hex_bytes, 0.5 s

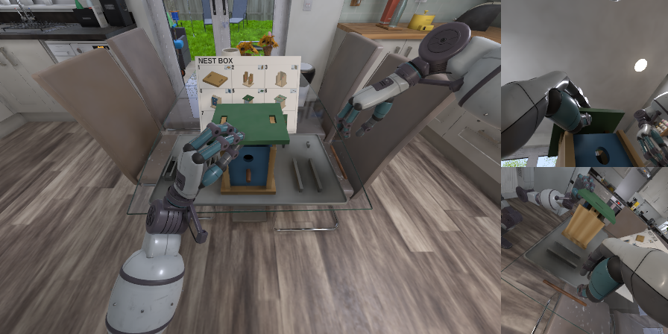R 327 330 476, -3 100 4, -100 -3 -1, 22, tips 22 36 153, 30 79 155, 6 79 154. L -34 248 322, 75 -20 63, 11 98 17, 6, tips 23 -44 152, 31 -71 155, 6 -70 154. Base. Head 0 46. Camera 469, 0 72 69, 100 0 0

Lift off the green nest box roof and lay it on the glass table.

800800800800800800D058008008008008008008008008007F26C2838800800800FFF7F18058087FC80A7F1800800800800800800800800
